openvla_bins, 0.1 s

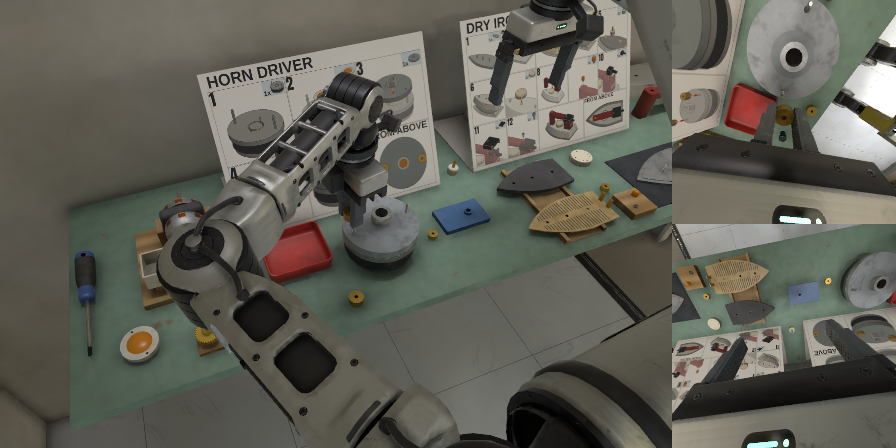R 300 -216 743, 1 67 74, -90 32 -28, 110. L 24 -17 757, 0 67 74, 54 62 -57, 22. Base. Camera 677, -1 -67 -74

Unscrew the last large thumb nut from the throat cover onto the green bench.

128 128 128 128 128 128 255 123 133 123 127 154 157 28 128 128 128
